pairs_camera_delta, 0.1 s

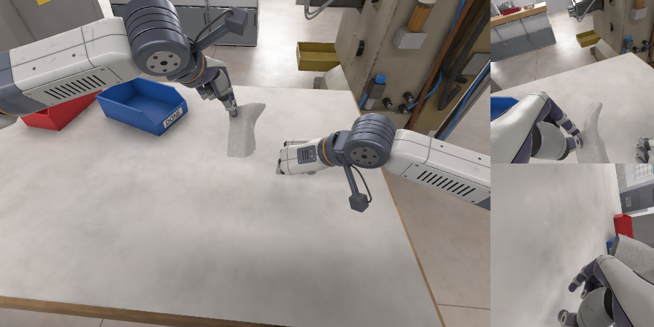R 119 19 600, 7 19 98, -100 4 6, 17, tips 15 24 125, 15 69 125, 6 44 74, -10 40 66, -21 39 59. L -26 -117 508, 39 63 67, 2 72 -69, 0, tips 15 -38 126, 16 -53 126, 6 -45 63, -10 -43 56, -22 -42 51. Base. Camera 488, 0 -68 -73

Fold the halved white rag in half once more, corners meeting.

R: position x=+0 y=+0 z=+0 grip=-1 thumb thumb_x=+0 thumb_y=+0 thumb_z=+0 index index_x=+0 index_y=+0 index_z=+0 middle middle_x=+0 middle_y=+0 middle_z=-1 ring ring_x=+0 ring_y=+0 ring_z=+0 little little_x=+0 little_y=+0 little_z=+0 | L: position x=-7 y=-1 z=+1 rotation rx=+1.0 ry=-6.0 rz=+7.5 thumb thumb_x=+3 thumb_y=-26 thumb_z=-10 index index_x=+5 index_y=+24 index_z=-10 middle middle_x=+0 middle_y=+1 middle_z=+1 ring ring_x=+0 ring_y=+0 ring_z=+0 little little_x=+0 little_y=+0 little_z=+0 | base forward=+0 left=+0 turn_left=+0.0
